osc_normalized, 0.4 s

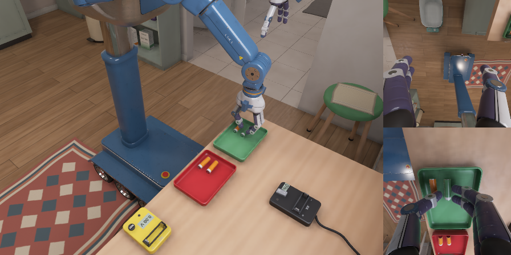R 650 -94 35, -1 0 -100, 100 3 -1, 17, tips 0 -18 146, 12 16 147, -12 16 147. L 546 225 247, 0 0 -100, 0 -100 0, 126, tips 0 75 145, 12 -74 147, -12 -74 147. Camera 955 -769 730, -45 56 -70, 78 62 0

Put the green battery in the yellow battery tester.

[0.022, 0.001, -0.114, -0.009, -0.004, -0.004, 0.73, 0.000, 0.000, 0.000, 0.000, 0.000, 0.000, 0.000, 0.000, 0.000, 0.000, 0.000, 0.000, 0.000, 0.000, 0.000, -1.00, 0.000, 0.000, 0.000, 0.000, 0.000, 0.000, 0.000, 0.000, 0.000]
